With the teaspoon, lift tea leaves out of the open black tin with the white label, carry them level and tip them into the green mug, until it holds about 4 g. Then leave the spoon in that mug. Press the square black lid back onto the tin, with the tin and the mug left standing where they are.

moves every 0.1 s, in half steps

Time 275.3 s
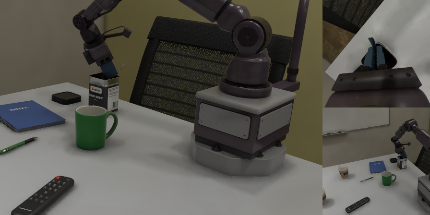C518 R469590603542589515529503404007e498504557

R511494504491500537500
R511496504489500536500
R511494504489500536500
R514496505488502537500
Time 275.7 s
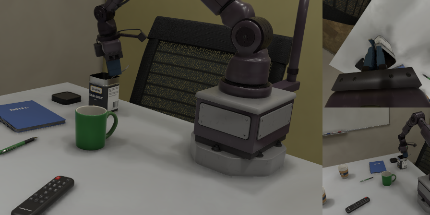C518 R471589604516598508528504404007e508494561

R516498505487502535500
R519496505482504529500
R521494504479504526500
R518494504489502528500
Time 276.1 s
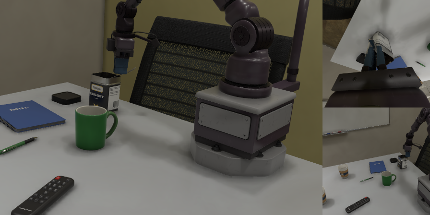C518 R475588604493600496525498403007e519489569

R514494502502500529500
R511494502511498532500
R507494502515496533500
R504498502507498532500
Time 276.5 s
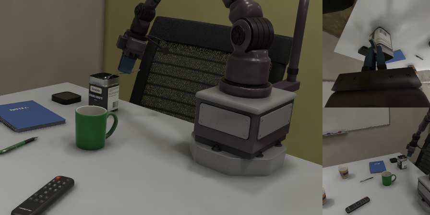C518 R477587605469595501525510404007e531485572

R503500500494498532500
R500502500485498534500
R497502500483498533500
R497502500483500528500
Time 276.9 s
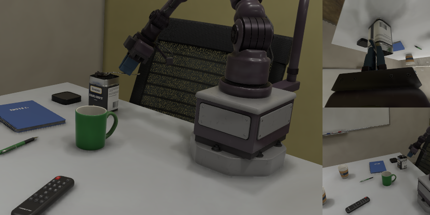C518 R477587605447585494524508403007e547490584

R497502500487500522500
R497500500492498513500
R500500500496500505500
R500500500
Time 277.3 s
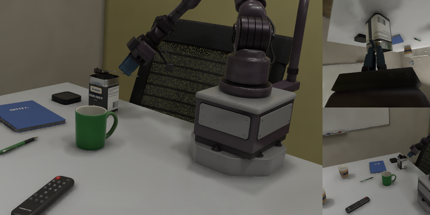C518 R477587605438578489524505403007e555496589

hold
hold
hold
R503496500500500503500
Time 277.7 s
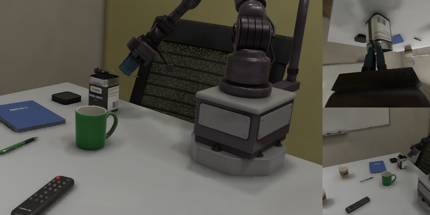C518 R477587605438578489523505403007e555496589

R506492501499500508500
R510488500498498514500e536510508
R514486495497496520500e545514506
R509488476497488515500e532508503
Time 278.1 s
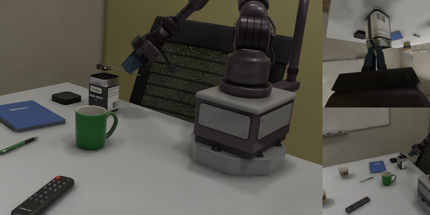C518 R479585604431571487524506403007e562498590

R505494456499480508500e509500498
R499500443501474502500e485490494
R496504435502470499500e470484490
R494504429500468500500e463484491
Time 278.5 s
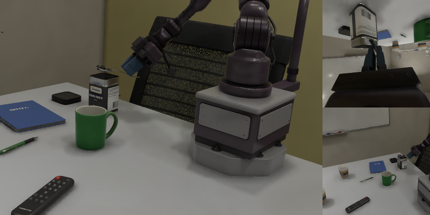C518 R479584593432569474541507409007e561496589

R494504429500468500500e467490493
R491504429502468499500e472494496
R491504429500468497500
R490504427500468497500
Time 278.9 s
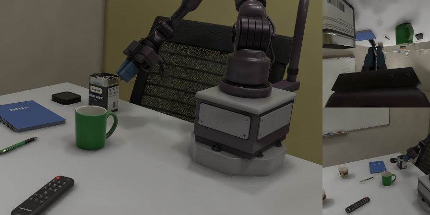C518 R477585577441570459562507422007e554494588

R490504427500468500500
R487504427500468500500
R486504425500468500500
R486504422502468499500
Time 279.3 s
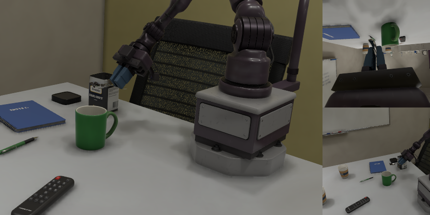C518 R474586561453570447579507439007e546495587

R487506427502470499500
R488512441505476496500
R490518457510482493500
R496516478518490491500
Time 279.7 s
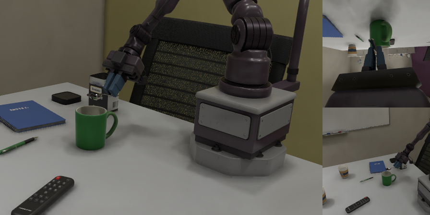C518 R472589548466574442589506455007e535495584

R500510493528498487500
R499500498533500485500
R499490498535500483500
R499486496535500483500
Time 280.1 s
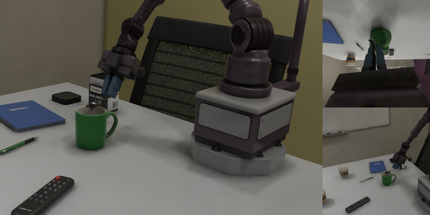C518 R471589547475588460590506458007e526485569

R498484494535500483500
R495484494535500483500
R494482492533500485500
R494482489533500485500
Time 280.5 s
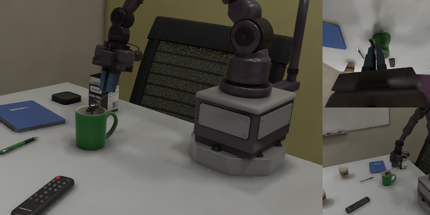C518 R471586546487598485591506459007e521477548

R495484486535500483500
R493486485535500483500
R492488483535500483500
R491490482535500483500
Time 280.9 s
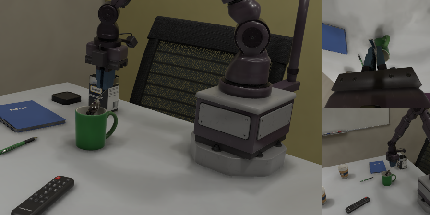C518 R469583543499599511592505461007e517476532

R491490482535500483500
R491492482535502483500
R491496479535500483500
R490498477535500483500
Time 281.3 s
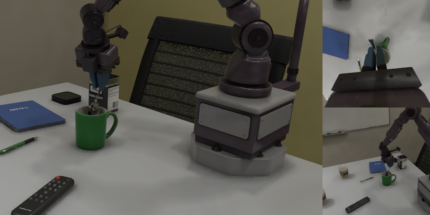C518 R467581539512592536592503462007e512480520

R491498479535500483500e469532463
R491500479533500485500e466534475
R490502480529500485500e468534481
R493502485522500489500e475528487
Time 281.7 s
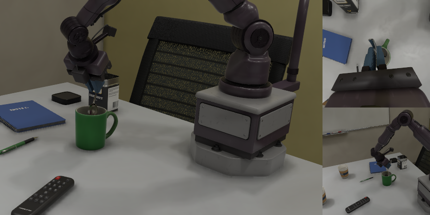C518 R465581534522578558593502462007e505487514

R496502491514500495500e484518495
R498502497506500498500
hold
hold
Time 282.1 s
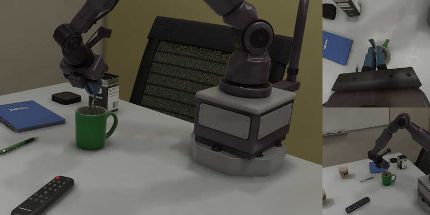C518 R465581533524574563593502462007e503490513

hold
hold
Re497500512
Re491500532
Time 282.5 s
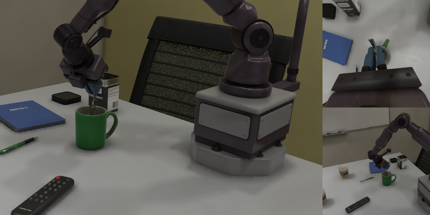C518 R465581533524574563593501462007e503490514

R500500500e488502544
Re488504547
Re488508547
Re488510547
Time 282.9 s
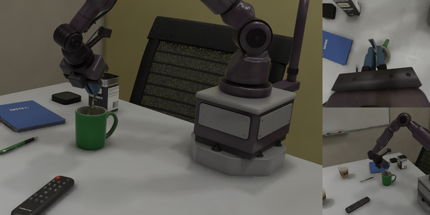C518 R465581533524574563593502462007e500491524

Re489512548
Re488516550
Re488518550
Re489522548
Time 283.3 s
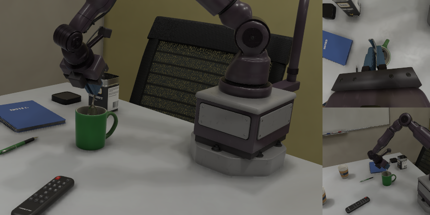C518 R465581533524574563593502462007e498494535

R501494502e496514541
R502480503496500501500
R503458508492500503500
R505432514488500507500
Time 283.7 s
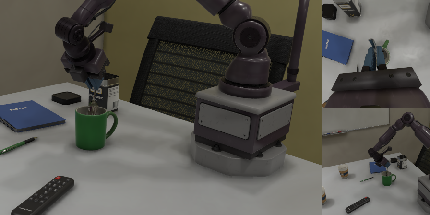C518 R465576534523576560593502462007e500492541

R509424531485508507500
R511436557486520508500
R513458576490530507500
R511482584495536504500
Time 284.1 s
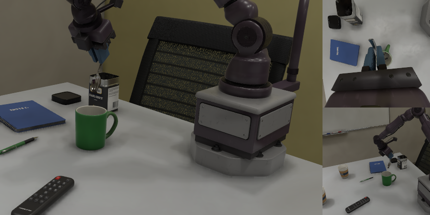C518 R467563545525583549587503450007e513482547

R508498587497538502500
R509502588498540504500e511508542
R509502588498540504500
R508502587498538504500
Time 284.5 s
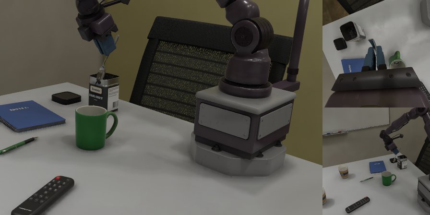C518 R469563564536585538568503427007e516483555

R507502585500538503500
R507502585500538503500
R506502584498538504500
R506502584498540504500
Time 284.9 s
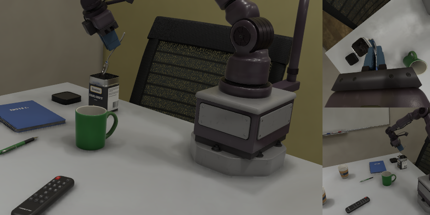C518 R471563582543586525544504411007e516487563

R506504584498540504500
R505508582497538502500
R502526566498530501500
R499552538500518497500
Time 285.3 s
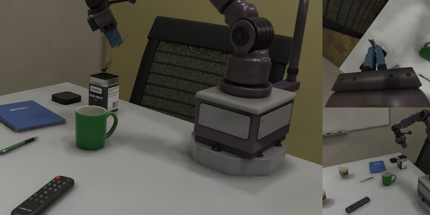C518 R472566599547588511518502402007e515495571

R497568515501508494500
R495570504501502494500
R494562499502498496500e481538512
R492548499
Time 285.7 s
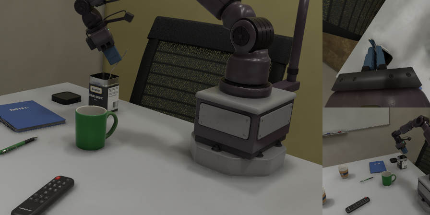C518 R471580601551585510515502401007e510504574

R492538499
R493534498500500503500
R492528499499500508500
R490520497500500513500
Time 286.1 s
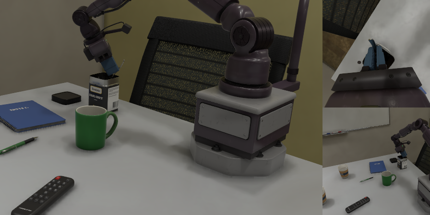C518 R469588601549587510515503401007e508508575

R490514497498500517500
R492510499497500520500
R497506500498500527500
R504498499497500535500
